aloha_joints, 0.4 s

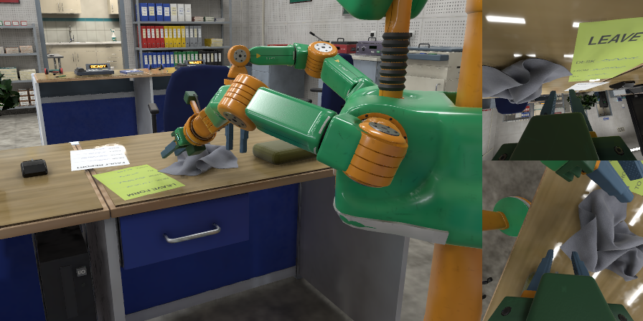R joints 128 43 -124 76 -60 88 138, 412 -236 193, 2 6 -100, 93 -38 0, 36. L joints 108 -13 -125 59 67 -25 -109, 553 -149 189, 71 -47 -52, 56 83 1, 25. Torso joints 580. Camera 67 771 476, 30 -91 -29, -95 -31 -1
[1.886, -0.220, -2.177, 1.026, 1.175, -0.433, -1.905, 0.32, 2.227, 0.744, -2.167, 1.330, -1.051, 1.535, 2.402, 0.45, 0.580]

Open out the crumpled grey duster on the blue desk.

[1.661, -0.240, -2.076, 0.875, 0.928, -0.431, -1.901, 0.32, 2.137, 0.745, -2.197, 1.381, -1.114, 1.428, 2.424, 0.45, 0.579]
